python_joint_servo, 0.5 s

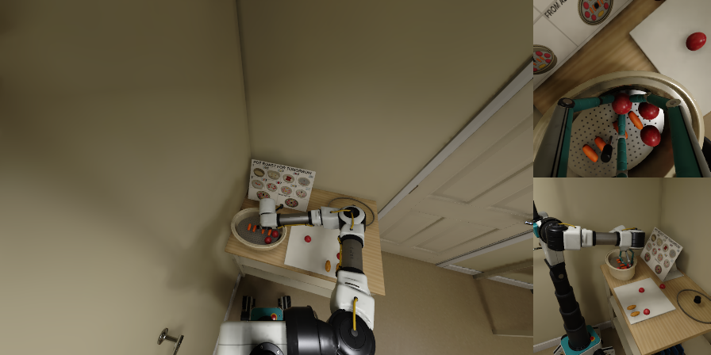R joints 79 25 -107 108 65 -78 -98, 535 -33 98, 14 -9 -99, -99 -11 -13, 34, tips 0 -23 199, 20 11 198, -22 11 199. Torso joints 537. Base. Camera 51 -5 1194, 61 0 -79, 0 -100 0
arm.servo_j([1.378, 0.439, -1.860, 1.878, 1.131, -1.365, -1.704])
arm.gripper.move(0.034)
arm.move_thumb(0.000, -0.023, 0.199)
arm.move_index(0.020, 0.011, 0.198)
arm.move_middle(-0.022, 0.011, 0.199)
torso.move(0.537)
base.move(0.000, 0.000, 0.000)

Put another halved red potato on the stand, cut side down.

arm.servo_j([1.366, 0.439, -1.866, 1.872, 1.114, -1.353, -1.701])
arm.gripper.move(0.019)
arm.move_thumb(0.000, -0.019, 0.198)
arm.move_index(0.015, 0.008, 0.197)
arm.move_middle(-0.013, 0.006, 0.196)
